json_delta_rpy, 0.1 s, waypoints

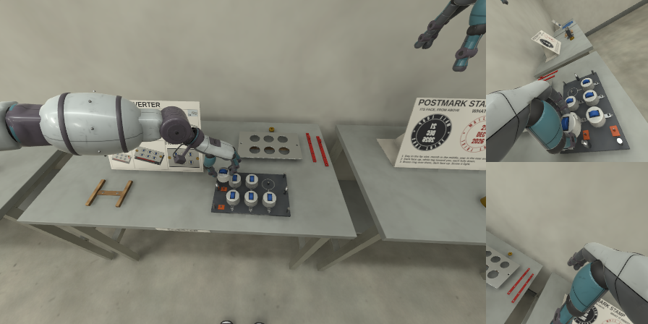R 669 -466 491, 0 0 -100, 100 0 0, 119, tips 21 -14 152, 30 130 154, 6 130 155. L 550 96 116, -1 1 -100, -30 95 1, 41, tips 21 -28 153, 29 -90 154, 5 -89 154. Base. Head 3 50. Camera 144 3 662, 64 3 -77, 4 -100 0

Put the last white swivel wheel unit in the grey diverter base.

{"right": {"position": {"x": 0.5, "y": 0.2, "z": 0.1}, "rotation": {"roll": 0.1, "pitch": 0.2, "yaw": 0.0}, "thumb": {"thumb_x": 0.0, "thumb_y": 0.1, "thumb_z": 0.0}}, "left": {"position": {"x": 2.9, "y": -36.5, "z": 0.2}, "rotation": {"roll": -0.7, "pitch": -0.5, "yaw": 17.8}, "grip": 0.22, "thumb": {"thumb_x": 2.9, "thumb_y": -25.0, "thumb_z": -6.0}, "index": {"index_x": -0.5, "index_y": 17.1, "index_z": -4.0}, "middle": {"middle_x": 0.6, "middle_y": 8.0, "middle_z": -2.2}}, "base": {"forward": -0.6, "left": -0.8, "turn_left": 0.0}, "head": {"pan": -0.1, "tilt": -0.2}}
